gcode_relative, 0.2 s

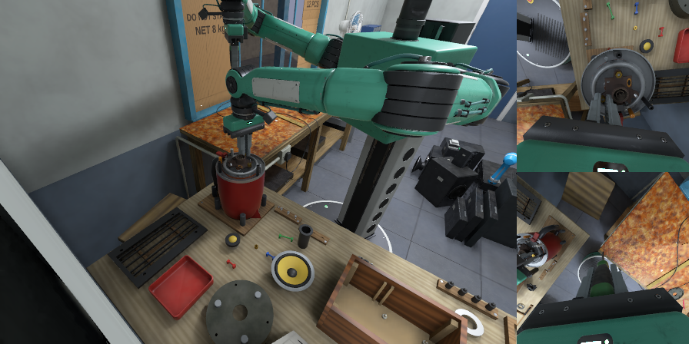R 498 -296 402, 0 0 -100, -26 -97 0, 29. L 583 -30 216, 0 0 -100, 99 17 0, 9. Base. Camera 837 516 602, -39 -69 -61, -88 46 4

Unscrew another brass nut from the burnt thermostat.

T1 G91 G1 X0.0 Y0.0 Z0.0 A0.0 B0.0 C0.0 S0.0
T2 G91 G1 X-0.2 Y0.0 Z-0.5 A0.1 B-0.1 C22.3 S0.0
